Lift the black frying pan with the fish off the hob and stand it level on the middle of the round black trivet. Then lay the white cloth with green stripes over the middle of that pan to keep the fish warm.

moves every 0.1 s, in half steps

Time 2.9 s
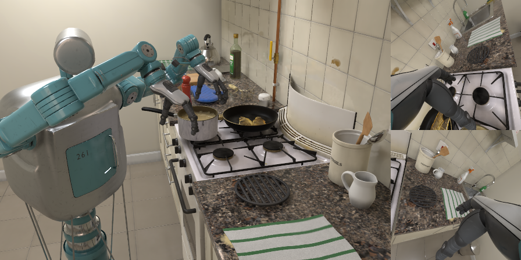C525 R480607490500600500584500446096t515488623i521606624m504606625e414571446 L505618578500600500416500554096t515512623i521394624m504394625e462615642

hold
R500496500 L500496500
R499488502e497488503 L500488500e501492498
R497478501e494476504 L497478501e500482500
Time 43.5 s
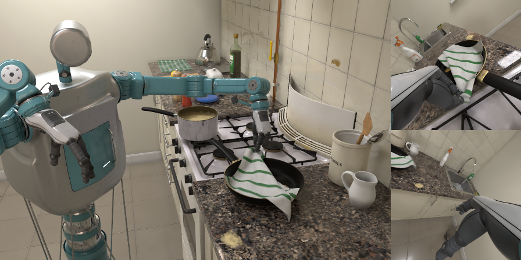C525 R424601421500600500584500446096t515488623i521606624m504606625e353595404 L546652536489599508473489596000t515464624i517451625m507455563e492612599

R534514524510504491500e509498499 L497464486497494497500
R546518531514506486500e517500500 L495448479497492492500e502476507
R551520533517508485500 L495438474497490492500
R554522536517508483500 L492432471495490491500
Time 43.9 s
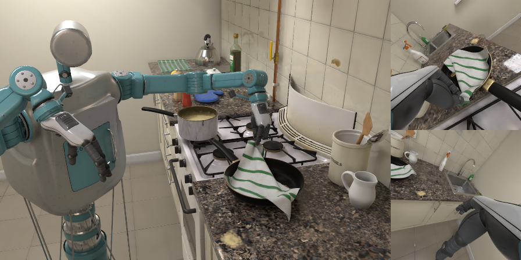C525 R433604428509599509582498443096t515488623i521606624m504606625e356595403 L546642532492600505467493594000t515464624i517451625m507455563e493608600

R554524538517508483500 L493432469493490491500
R554522538517508483500 L493432467493490491500
R554522538517508485500 L490432464492490493500
R554524536517508485500 L489434463492490493500
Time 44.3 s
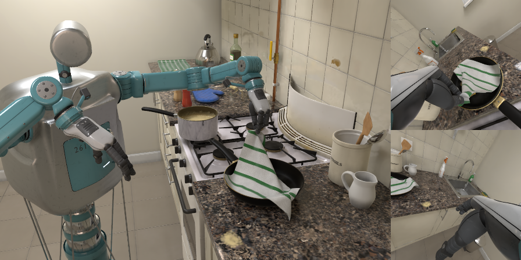C525 R445609436521596520578497437096t515488623i521606624m504606625e364599404 L544627525499600500460500592000t515464624i517451625m507455563e493604598

R556524539517508483500 L488436461492490493500
R556522539517508483500 L488438459490488492500
R554522538517506483500 L487440456488488491500
R554522536517508483500 L486442458488490493500
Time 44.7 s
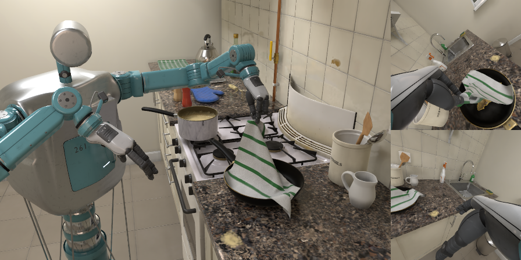C525 R458614445533589531574496433096t515488623i521606624m504606625e372604405 L542614516505600493452509588000t514464624i517451625m507455563e494599595

R554524538517508483500 L485442456488490493500i507533479e504472480
R556524539517508483500 L485440456488488493500
R554524538517508483500 L485440456490488492500
R554522538515508482500 L483440455488490493500
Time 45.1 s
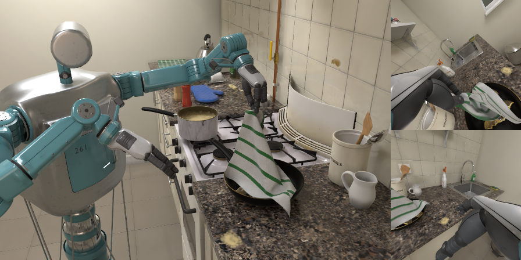C525 R470618453545580539569497428096t515488623i521606624m504606625e381611408 L539601506511598485446518582000t514464624i517451625m507455563e494594590

R554524538515508484500 L485442456488490493500
R556524539517508485500 L486446458490490494500
R556524539517508483500 L488450461490490492500
R554524538517508483500 L489460468491492494500
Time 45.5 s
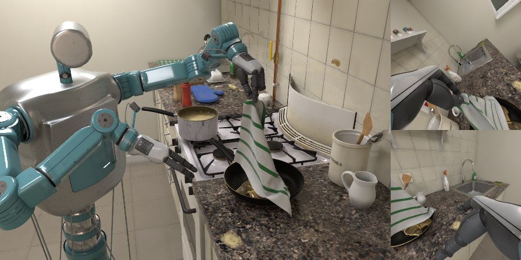C525 R482623462556569545565498424096t515488623i521606624m504606625e389619413 L536589497517596479441527576000t514463624i517451625m507455563e494589583

R552522538517508483500 L492470477493494495500
R547520534514506486500 L496484488
R537516525511504489500
R520510514 L500500500
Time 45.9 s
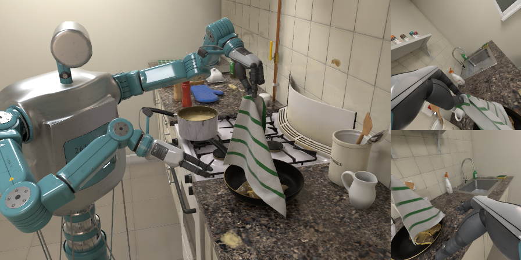C525 R492627469564558550561500421096t515488623i521606624m504606625e396626419 L535585494520595476440531574000t514463624i517451625m507455563e494587581

R507504505501502496500
R500500500
hold
hold
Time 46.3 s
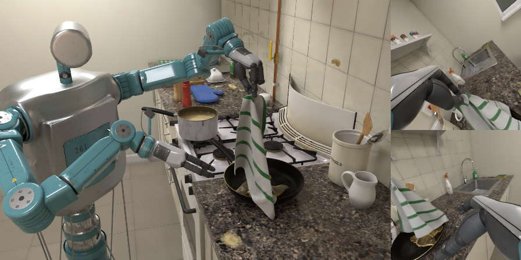C525 R493627470566557549560499420096t515488623i521606624m504606625e396627420 L535585494520595476440531574000t514463624i517451625m507455563e494587581

Rm500499500
Ri498500500m500485500
Ri496500500m500453485
Ri495500500m501446465
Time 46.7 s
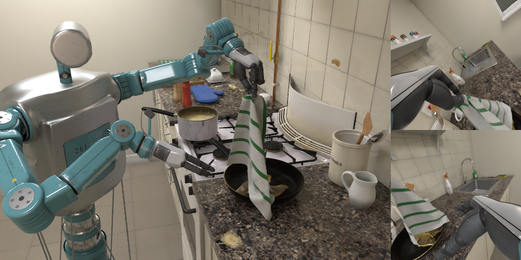C525 R493627470566557549560499420092t515488623i519606624m504584623e396627420 L535585494520595476440531574000t514463624i517451625m507455563e494587581

Rm502460454
Ri498500500m502484466
hold
Rm500499495
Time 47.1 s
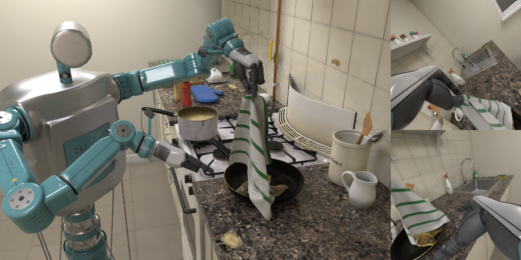C525 R493627470566557549560499420072t515488623i516605624m506544576e396627420 L535585494520595476440531574000t514463624i517451625m507455563e494587581

hold
Rm500500499
hold
hold
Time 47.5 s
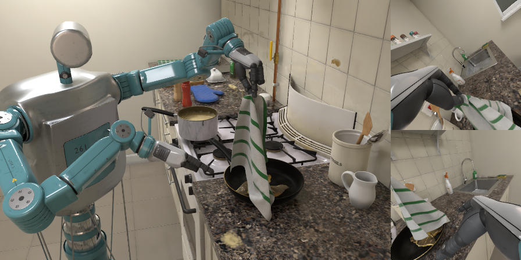C525 R493627470566557549560499420072t515488623i515606624m506544575e396627420 L535585494520595476440531574000t514463624i517451625m507455563e494587581

hold
hold
hold
hold
